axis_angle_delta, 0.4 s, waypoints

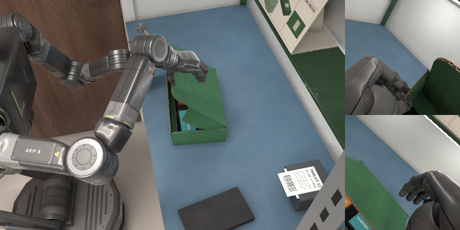R 584 -10 262, 0 12 -99, 93 36 4, 60, tips 15 9 124, 21 84 126, 4 85 125, -12 85 122, -27 87 110. L 584 198 127, 86 -35 -37, -38 -92 0, 1, tips 14 -37 124, 21 -55 127, 4 -51 126, -12 -51 121, -28 -49 109. Base. Camera 524 -765 1036, 1 62 -78, 100 -7 -4

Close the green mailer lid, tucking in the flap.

right position: 0.9 7.4 -0.3; rotation: -0.74 -0.06 0.66 8.7; gripper: 6.0; thumb: 0.0 0.0 0.0; index: 0.0 0.0 0.0; middle: 0.0 0.0 0.0; ring: 0.0 0.0 0.0; little: 0.0 0.0 0.0
left position: 0.2 -0.2 -0.4; rotation: 0.20 0.59 -0.78 0.8; gripper: 0.0; thumb: -0.1 -1.1 -0.4; index: -0.1 1.2 -0.4; middle: 0.0 0.1 0.0; ring: 0.0 0.0 0.0; little: 0.0 -0.1 0.0
base: 0.0 0.0 0.0
